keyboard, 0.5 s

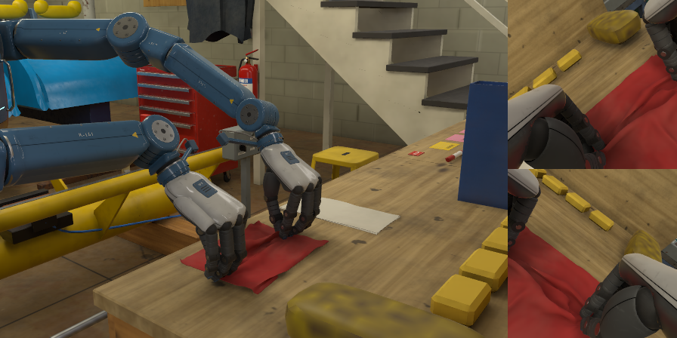R -60 465 939, 6 100 6, 87 -2 -50, 0, tips 21 55 176, 30 72 179, 6 70 177, -17 70 173, -39 73 155. L 70 466 1108, -3 100 -5, -69 1 72, 0, tips 22 -49 175, 30 -67 177, 6 -66 176, -18 -70 172, -40 -73 155. Camera 1345, 0 28 96, 100 1 0

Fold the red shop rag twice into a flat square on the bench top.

R> d1 r3 thumb 2 8 -4 index 0 -3 -2 middle 0 -3 -1 L> r3 thumb 1 -8 -3 index -1 3 -2 middle 0 2 -1
